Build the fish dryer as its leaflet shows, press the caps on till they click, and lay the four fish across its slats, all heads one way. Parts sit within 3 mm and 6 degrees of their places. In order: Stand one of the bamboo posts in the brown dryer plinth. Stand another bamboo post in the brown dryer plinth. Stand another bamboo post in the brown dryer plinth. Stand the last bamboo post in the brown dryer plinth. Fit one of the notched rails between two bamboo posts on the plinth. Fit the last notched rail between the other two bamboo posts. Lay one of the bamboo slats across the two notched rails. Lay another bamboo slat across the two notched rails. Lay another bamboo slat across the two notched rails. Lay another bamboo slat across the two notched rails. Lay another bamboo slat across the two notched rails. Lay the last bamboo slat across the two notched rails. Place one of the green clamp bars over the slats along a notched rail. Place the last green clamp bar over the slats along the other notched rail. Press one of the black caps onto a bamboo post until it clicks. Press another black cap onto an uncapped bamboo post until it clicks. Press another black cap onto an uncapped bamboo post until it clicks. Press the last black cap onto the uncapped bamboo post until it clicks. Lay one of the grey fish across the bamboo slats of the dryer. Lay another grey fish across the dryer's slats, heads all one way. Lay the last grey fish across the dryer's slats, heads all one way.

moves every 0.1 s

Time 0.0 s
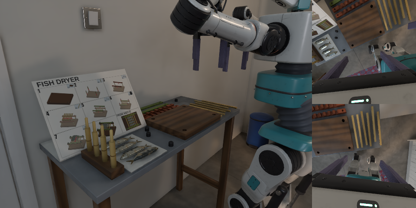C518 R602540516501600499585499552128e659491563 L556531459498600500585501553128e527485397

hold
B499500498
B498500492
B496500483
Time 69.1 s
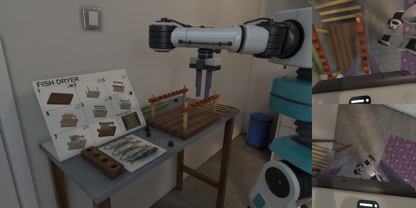C518 R689540519500600499584499445128e759494497 L553565477499600503575503434032e509499417

hold
hold
R501500500 B504500501
B516500501
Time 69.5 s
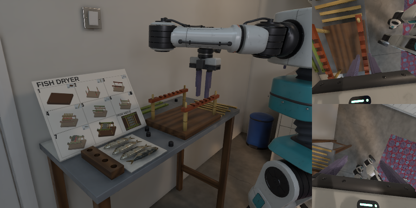C518 R689539520500600499584500445128e759494498 L553564477499600503575503434032e509499418

B529500500
B533500500
B524500500
L501499499
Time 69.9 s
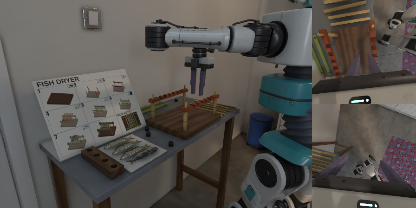C518 R686540532500600498584499445128e756494509 L549565490499600502575502434032e506499429

L501498497
hold
hold
hold
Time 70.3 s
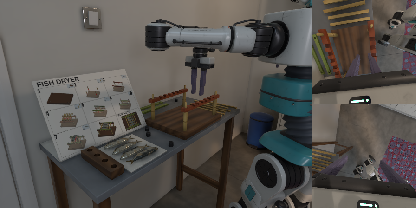C518 R686540531500600499584499446128e756494509 L550565489499600503575503434032e506499429

hold
hold
hold
L502502505500495500493
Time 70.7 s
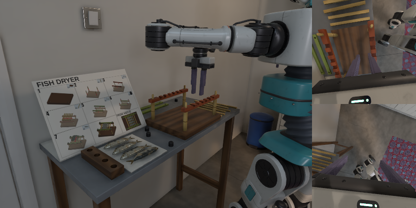C518 R686540531500600499584499446128e756494509 L550565489499600503576503435032e506499429

L504504510500489500500
L507507514500484500500
L508511517500482500500
L509512518500481500500
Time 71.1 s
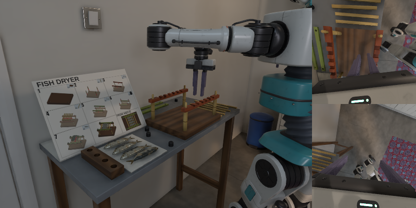C518 R686540531500600499584499445128e756494509 L553568495498600502589503455025e507500437

L508512517500481500500
L508512516501481499500
L508512516501481499500
L508513517500481500500
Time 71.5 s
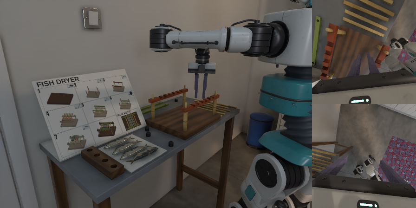C518 R686540531500600499584499446128e756494509 L556574501498600502599502483025e509502445

L507513519500481500500e506502520
L507512518501481500500e507501518
L508511516501481500500
L508512517500481500500
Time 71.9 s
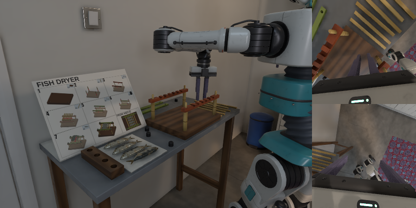C518 R686540531500600499584499446128e756494509 L560579508498600501599502513025e512503454

L507512518500481500500
L507512518501481500500
L507512517501481500500
L508512517501481499500
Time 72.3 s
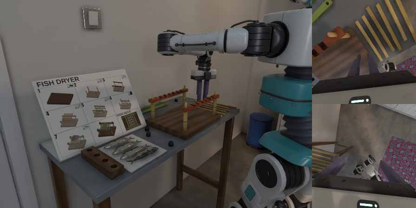C518 R686540531500600499584499445128e756494509 L564585515497600500591502541025e516506462

L508512518500481499500
L507511518500481500500
L507510518501481500500
L507509516501481500500e510502513
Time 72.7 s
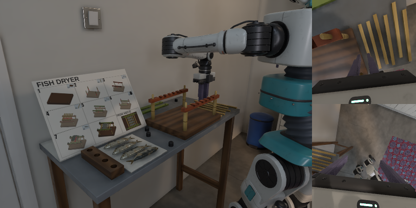C518 R686540531500600499584499446128e756494509 L568590523498600500575502566025e520509469

L505510513501483500500
L503517510501490500500
L502523507500497500500
L501516503
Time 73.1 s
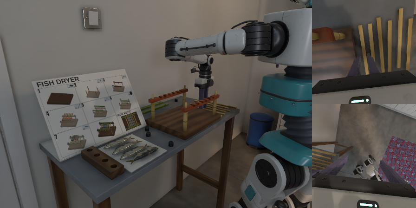C518 R686540531500600499584499446128e756494509 L569597527498600499566502575025e524512473

L501506501
hold
hold
L500508500
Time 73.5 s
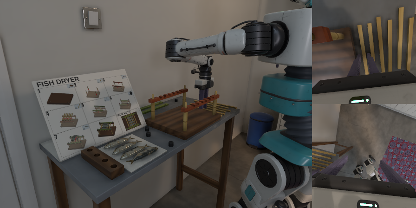C518 R686540531500600499584499446128e756494509 L569598527498600500566502575025e524513473

L501515500501500500475
L501511500
hold
L500500500
